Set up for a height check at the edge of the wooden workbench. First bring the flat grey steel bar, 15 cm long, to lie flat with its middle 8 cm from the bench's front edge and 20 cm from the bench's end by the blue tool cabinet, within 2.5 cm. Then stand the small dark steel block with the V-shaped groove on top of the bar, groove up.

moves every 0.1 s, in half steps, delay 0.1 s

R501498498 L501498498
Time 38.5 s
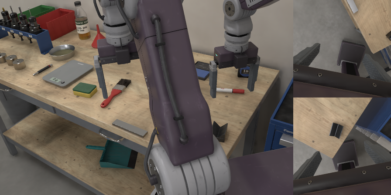C535 R554634442500600500599500517110e578537390 L476611418500600500599500517110e497526360

L502500501
L502504505502498501496
L502512516502494501500
L501520524502490501491
L500528537503486503500
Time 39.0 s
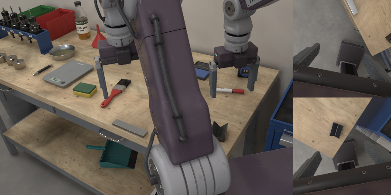C535 R554634442500600500599500517110e578537390 L476613421500600500598500519110e496527362

L501536546505482504493
L501544552507480503500
L501550556507478503493
L498554564509474506500
L494560569509472506493
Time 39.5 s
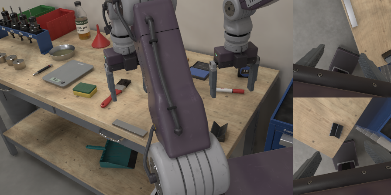C535 R554634442500600500599500517110e578537390 L476624434496600504593502537089e495533372

L493568571511472504500
L490574567511470504493
L490578563510470506500
L491580561510472506494
L491580555510472506500
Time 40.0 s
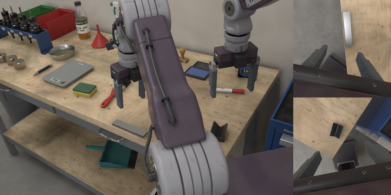C535 R554634442500600500599500517110e578537390 L474644452490599509580503560069e494548388

L488576545509474506496
L490572535509476504500
L490566526509478504497
L491556518507482503500
L491544511505486504500
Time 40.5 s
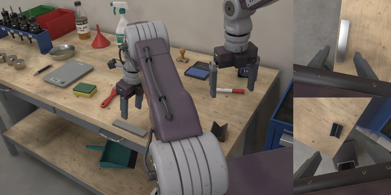C535 R554634442500600500599500517110e578537390 L471663462484598512564501577062e493567398

L493532508505490504500
L497520503504492501500
L498508499
L499502497
L501500498502500501500
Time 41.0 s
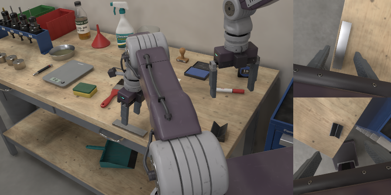C535 R554634442500600500599500517110e578537390 L469670464482598512558500581062e493574400

hold
hold
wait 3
L501496496
L502494494
L501496496
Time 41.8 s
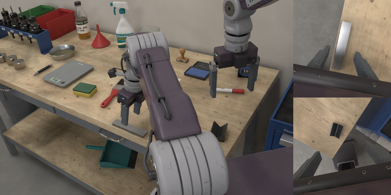C535 R554634442500600500599500517110e578537390 L469670464482597513558500581062e493574400

hold
hold
L501504498500500500497
L499510497500500500495
L498518499
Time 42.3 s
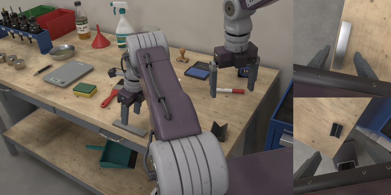C535 R554634442500600500599500517110e578537390 L469670464482597513558500581062e493574400

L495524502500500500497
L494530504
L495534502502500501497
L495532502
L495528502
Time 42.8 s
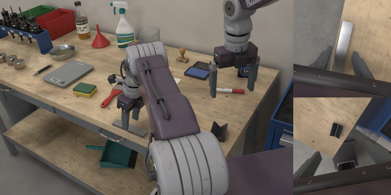C535 R554634442500600500599500517110e578537390 L468678465482598513558500581051e492581401

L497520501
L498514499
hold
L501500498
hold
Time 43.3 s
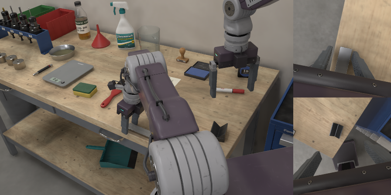C535 R554634442500600500599500517110e578537390 L467683466482597513558500581051e491586401

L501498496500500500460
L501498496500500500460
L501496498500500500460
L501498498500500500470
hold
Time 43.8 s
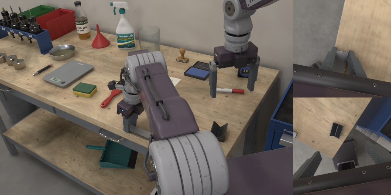C535 R554634442500600500599500517110e578537390 L467683465482597513558500581030e491586401

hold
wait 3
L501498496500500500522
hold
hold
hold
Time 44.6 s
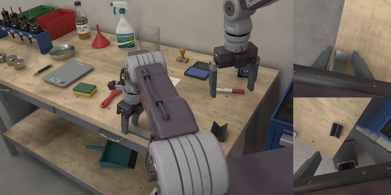C535 R554634442500600500599500517110e578537390 L467683465482597513558500581052e491586401

L503496497
L509496495499500497500
L515494489497500497500
L519492484496500494500
L527492481493500491500
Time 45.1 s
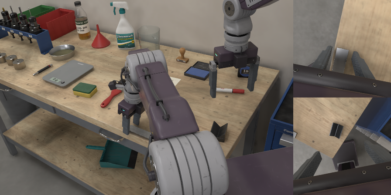C535 R554634442500600500599500517110e578537390 L469683464484598512558500581052e492585401

L534496475492500488500
L536498474490500487500
L535502471490500487500
L532504474492500488500
L529506477494500489500
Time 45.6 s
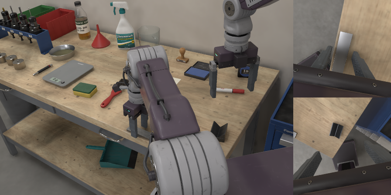C535 R554634442500600500599500517110e578537390 L477683458494600504558500581052e492583401

L523506481493500491500
L517502485496500494500
L510500491497500497500
hold
hold
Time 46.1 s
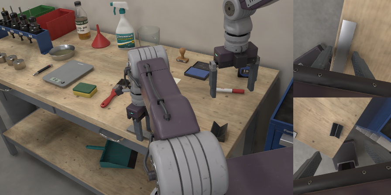C535 R554634442500600500599500517110e578537390 L482684455500600500558500581052e493583401

hold
L500498496501500498460
L501498496500500500460
L501498498500500500460
L501498498500500500465
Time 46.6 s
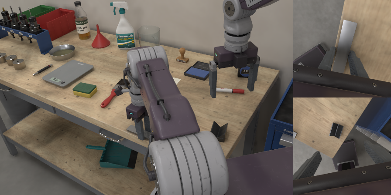C535 R554634442500600500599500517110e578537390 L481684455500600500558500581029e492583401

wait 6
L501496498
L503492499
L505484498
L512478496
L519476495
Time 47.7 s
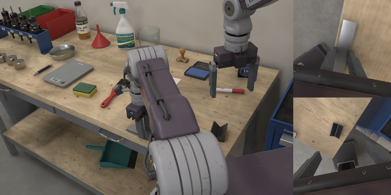C535 R554634442500600500599500517110e578537390 L482683455500600500558500581030e493582401

L527474496
L535478495
L539484494
L543488494
L547490495
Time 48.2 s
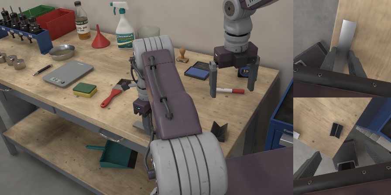C535 R554634442500600500599500517110e578537390 L489678455500600500558500581030e497576401

L549494496
L549498496
L545504495
L542506493
L536510495
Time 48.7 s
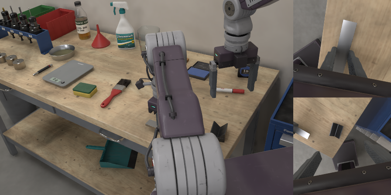C535 R554634442500600500599500517110e578537390 L501678454500600500558500581030e504574401

L529512497
L522514498
L514514497
L508510497
L503504497
